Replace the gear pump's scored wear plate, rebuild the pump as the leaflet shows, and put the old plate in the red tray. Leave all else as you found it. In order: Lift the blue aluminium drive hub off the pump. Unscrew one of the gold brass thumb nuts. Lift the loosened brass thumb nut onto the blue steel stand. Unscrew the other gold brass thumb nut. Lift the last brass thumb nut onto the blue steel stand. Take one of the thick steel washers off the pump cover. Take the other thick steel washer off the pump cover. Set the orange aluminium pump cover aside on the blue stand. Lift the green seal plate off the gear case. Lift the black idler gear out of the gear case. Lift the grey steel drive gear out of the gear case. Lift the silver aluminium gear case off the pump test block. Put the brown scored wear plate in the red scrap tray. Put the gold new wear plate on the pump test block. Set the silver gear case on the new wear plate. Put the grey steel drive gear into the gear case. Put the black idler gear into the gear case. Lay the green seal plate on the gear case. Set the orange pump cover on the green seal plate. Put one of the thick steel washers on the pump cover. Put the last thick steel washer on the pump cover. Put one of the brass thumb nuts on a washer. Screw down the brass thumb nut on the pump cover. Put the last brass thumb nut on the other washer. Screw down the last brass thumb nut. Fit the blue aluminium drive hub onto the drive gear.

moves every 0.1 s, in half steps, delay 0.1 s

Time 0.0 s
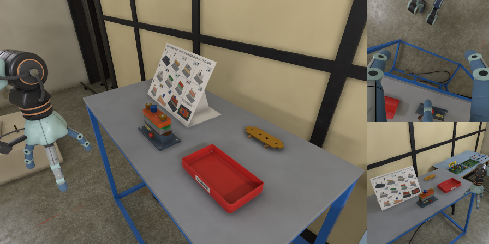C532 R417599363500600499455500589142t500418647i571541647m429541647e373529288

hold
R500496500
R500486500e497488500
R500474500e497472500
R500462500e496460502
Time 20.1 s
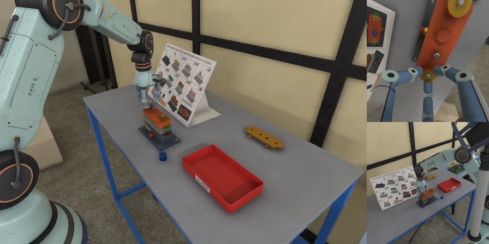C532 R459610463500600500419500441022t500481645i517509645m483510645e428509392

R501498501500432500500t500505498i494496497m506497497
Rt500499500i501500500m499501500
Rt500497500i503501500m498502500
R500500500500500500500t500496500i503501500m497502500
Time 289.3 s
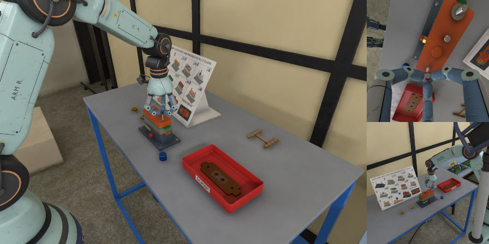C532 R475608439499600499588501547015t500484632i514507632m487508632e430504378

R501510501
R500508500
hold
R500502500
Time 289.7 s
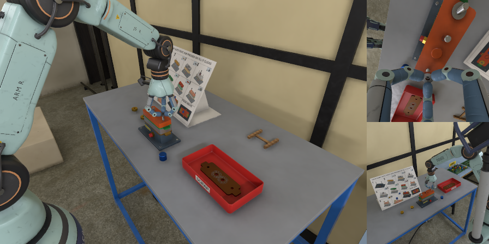C532 R475610439498600499588503547015t500484632i514507632m487508632e431505379

hold
hold
R500506500
R500514500
R500520500
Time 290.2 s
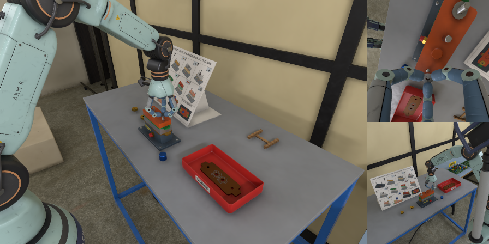C532 R475611439498600499588502547015t500484632i514507632m487508632e431505380

R500522500
R500520500
R500514500t500504497i495496497m505496497
Rt500502499i498499499m502499499
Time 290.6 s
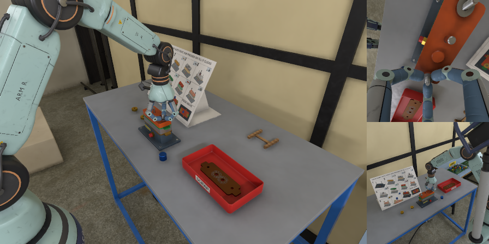C532 R475615439498600499588503547015t500484632i514507632m487508632e432506381

Rt500499500i501501500m499501500
Rt500497500i503502500m497502500
Rt500495500i504502500m496502500
Rm496502500
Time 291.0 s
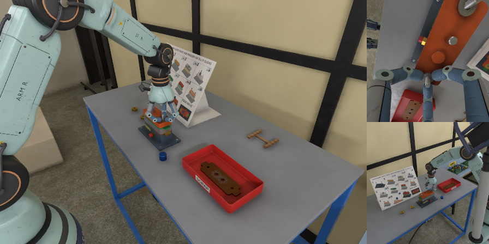C532 R475616439498600499588503547021t500481632i516509632m484509632e432507381

Ri502501500
Ri501501500
Rm499501501
hold
Rt500500501
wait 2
R500494500
R500486500
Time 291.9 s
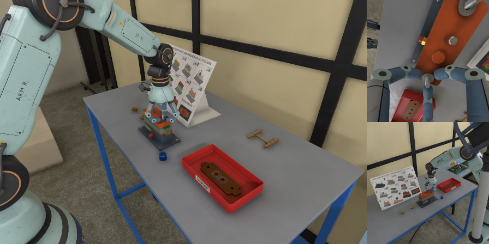C532 R475615439498600499588503547026t500479633i518510632m482511633e432506381

R500474500
R499466499
R499470499
R500478500
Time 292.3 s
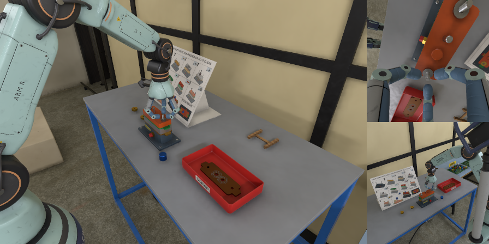C532 R475610439498600499588502547026t500479633i518510632m482511633e431504379

hold
hold
R500500500
hold
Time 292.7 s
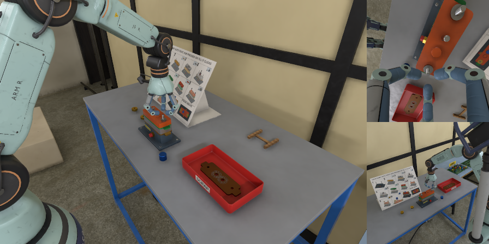C532 R475608439498600499588503547026t500479633i518510632m482511633e430504378

Rt500499500i501501501
Rt500493506i506504507m494504506
Rt500477513i522513515m477513515
Rt500454515i537522515m462522515
Rt500451508i544525507m456525507
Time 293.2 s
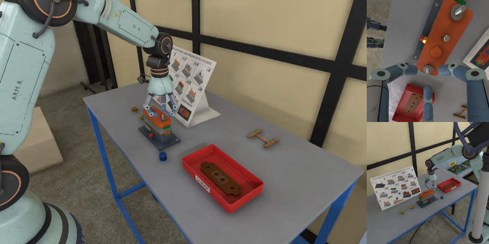C532 R475608439498600499588503547056t500464643i531518644m469518644e430504378

Rt500463500i533519500m467519500
Rt500482497m482510497
hold
hold
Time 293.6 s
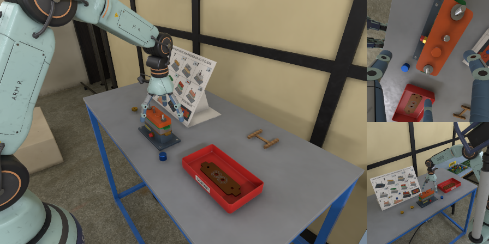C532 R475608439498600499588503547142t500419647i570540647m430541647e430504378

hold
R496492507t500505500i495497500m505497500
R490482516t500513500i490494500m511494500
R479478533i490495500m510494500
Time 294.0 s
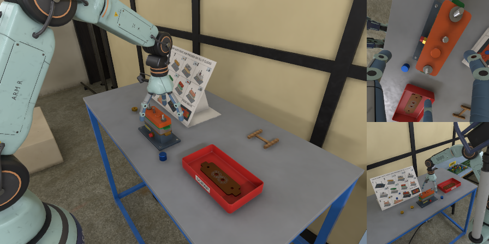C532 R475606440498600499588503547140t500421647i568539647m432539647e430504378

R467480552500498500500t500509499i491495499m509495499
R455488570500496500500t500506500i491495500m510494500
R448496583501496499500t500505500i491495500m510494500
R445500586501496499500t500505500i490494500m511494500
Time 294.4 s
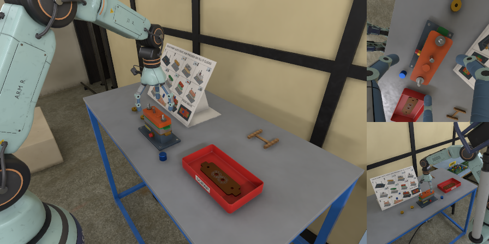C532 R467603452498600499587502549112t500434647i555532647m445532647e428506383

R445502586500496500500t500507500i491494500m510494500
R447508585500496500500t500508500i491494500m510494500
R448516583503496500500t500508500i490494500m510494500
R448528580503496500500t500508500i490495500m510494500
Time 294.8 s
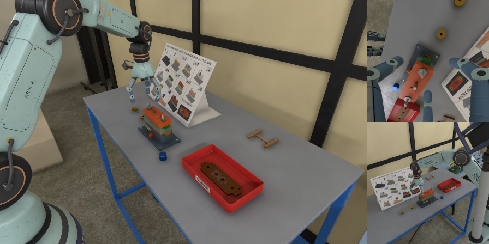C532 R456604471499600498586502551089t500443647i544525647m457525647e425512394

R451538577503496500500t500508500i490494500m510494500
R453548575t500509500i489494500m511494500
R455554573503496500500t500511500i489494500m511494500
R456558569t500512500i490494500m506497500
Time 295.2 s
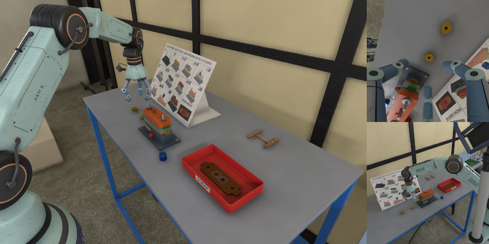C532 R444614489499600499584501554059t500455647i530517647m471517647e421526410

R458558567t500512500i495497500m505497500
R459554563501496499500t500512500i496498500m503498500
R466548556t500501499i497498499m503498499
R475534540t500504499i492496498m508496498
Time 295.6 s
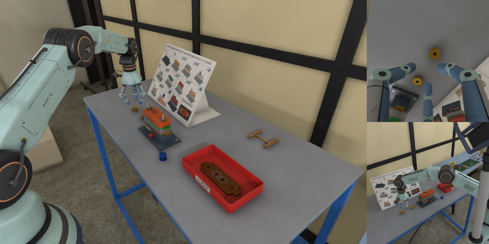C532 R435626503500600499583501556042t500468647i524514647m476514647e417543421

R485520524t500502499i498499499m502499499
R493508510t500507499i495497498m505497498
Rt500503501i503502501m497502501
Rt500503501
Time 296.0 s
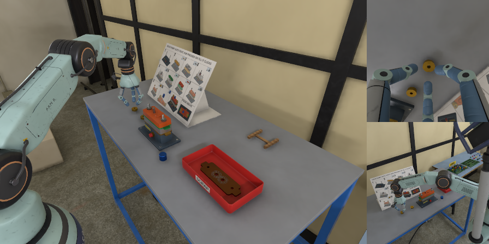C532 R433629506500600500583500556033t500472646i520511645m480512645e416547423

Rt500501500i499499500m501499500
Rt500501500i502501500m498501500
Rm498501500
R500506500
R500514503
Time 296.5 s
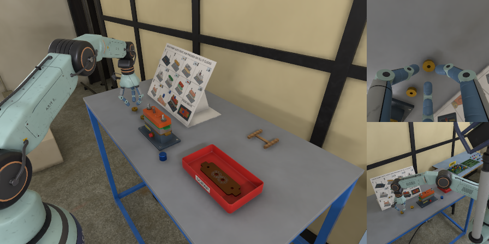C532 R433629506500600500583500556037t500473646i523513646m477513646e416547423

R500524506
R500534503
R500536503
R501528501
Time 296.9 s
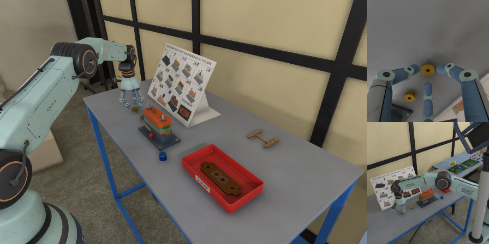C532 R433635507500600500583500556038t500473646i523514646m476514646e416551424

R500518500
hold
hold
Rt500505500i496497500m504498500
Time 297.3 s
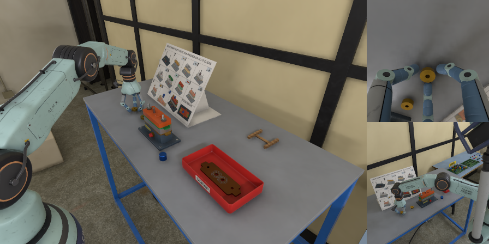C532 R433638507500600500583500556038t500473646i523514646m476514646e416552425

Rt500511500i490494500m509495500
Rt500511500m509494500
Rt500501500i498499500m501499500
Rt500503498i495497497m505497497
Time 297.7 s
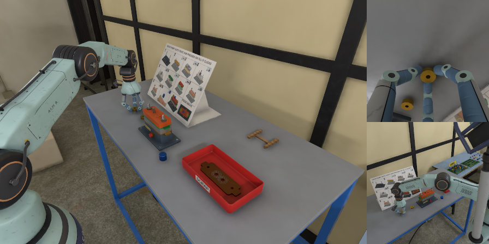C532 R433638507500600500583500556025t500481647i518510647m482511647e416551425

Rt500507495i490495494m510494494
Rt500509496i489494494m512494494
Rm511494495
hold
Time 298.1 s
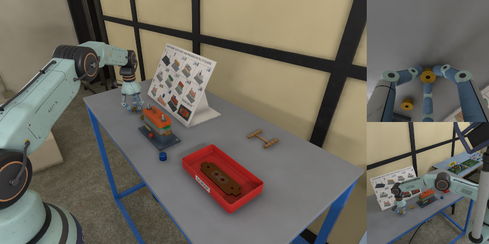C532 R433638507500600500583500556023t500481646i517509646m482510646e416552425

hold
R500496500t500508496i489494494m512493494
R500490500
R500480500t500509496
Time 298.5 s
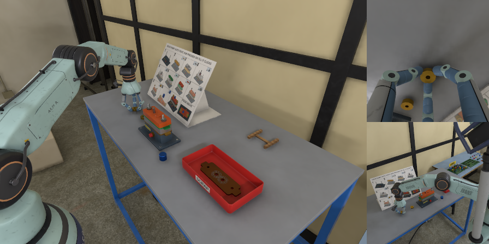C532 R433638507500600500583500556023t500481646i517509646m482510646e416551425

R500476500
R500478500i489495495
R500484500
R500492500
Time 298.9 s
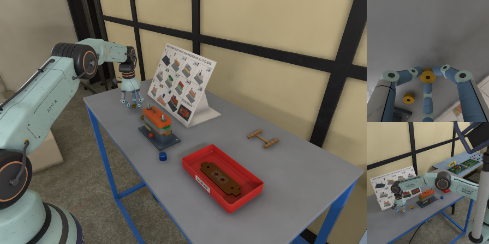C532 R433633507500600500583500556023t500481646i517509645m482510646e416549424

hold
hold
R505494491
R511486480
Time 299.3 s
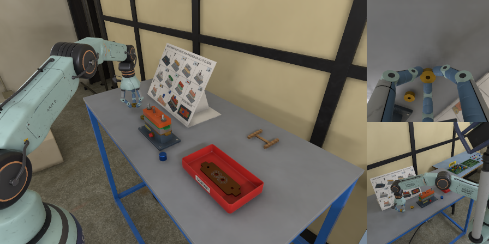C532 R433632507500600500583500556023t500481646i517509645m482510646e416548423

R520472464
R530460451
R536450440
R541444431
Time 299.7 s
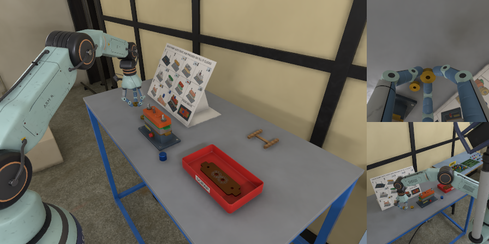C532 R438626498500600500583500556023t500481646i517509645m482510646e419534416

R541442428
R541444428
R541444428
R544444428
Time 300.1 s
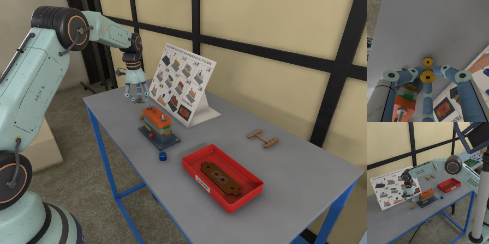C532 R447613483500600501583500556023t500481646i517509645m482510646e422519403

R542446430
R541452431
R534468441497500500500
R526488456
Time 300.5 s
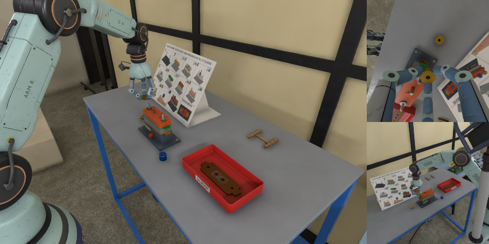C532 R456603468500600501583500556023t500481646i517509645m482510646e424510391

R515506476
R505516491499500499500
R500512500
hold
